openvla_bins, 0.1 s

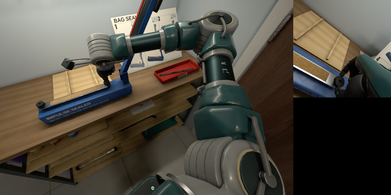R -184 -75 548, 1 65 76, -42 -69 59, 15, tips 13 26 124, 16 69 125, 7 44 68, -10 40 60, -21 40 55. Base. Camera 471, 0 -64 -77

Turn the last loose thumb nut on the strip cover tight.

128 128 128 128 105 101 39 128 128 128 128 128 128 128 128 129 128 128 129 128 128 129 128 128 128
